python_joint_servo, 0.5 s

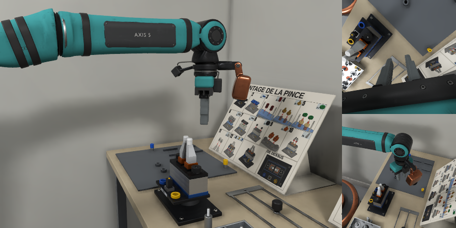R joints 4 5 84 0 91 38, 707 -52 197, -1 0 -100, 68 73 -1, 28. Camera 221 -653 364, 52 83 -19, 85 -53 -1
arm.servo_j([0.078, 0.091, 1.461, -0.004, 1.593, 0.668])
arm.gripper.move(0.028)

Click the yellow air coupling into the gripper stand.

arm.servo_j([0.015, 0.272, 1.354, -0.002, 1.511, 1.133])
